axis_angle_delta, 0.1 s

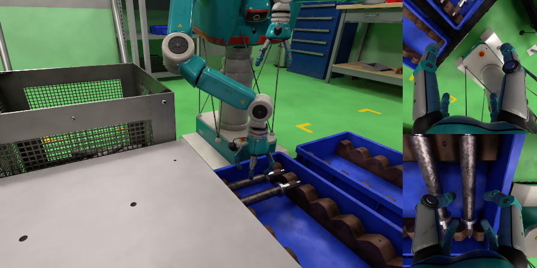R 452 -224 305, 0 0 -100, -70 71 0, 68, tips 0 -41 123, 41 0 123, 0 41 123, -41 0 123. L 287 -42 610, 0 0 -100, 0 -100 0, 126, tips 0 73 123, 73 0 123, 0 -73 123, -73 0 123. Camera 936 -657 745, -80 40 -45, 44 90 1

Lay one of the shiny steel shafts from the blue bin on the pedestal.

right position: 0.0 0.0 -2.3; rotation: 0.11 -0.64 0.76 0.1; gripper: 6.9; thumb: 0.0 0.0 0.0; index: 0.0 0.0 0.0; middle: 0.0 0.0 0.0; ring: 0.0 0.0 0.0
left position: 0.0 0.0 0.0
